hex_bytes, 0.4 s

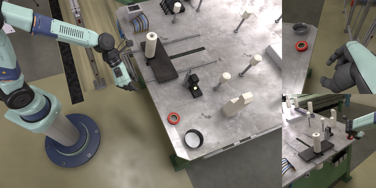R 3 770 433, 53 85 7, 12 1 -99, 17, tips 15 24 124, 15 69 126, 6 43 74, -10 40 66, -21 39 59. Camera 1739, 3 90 44, 100 -4 0

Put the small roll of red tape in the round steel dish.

A2CADCAE477077B8B8D2A800800800800800800800800800800800800800800800
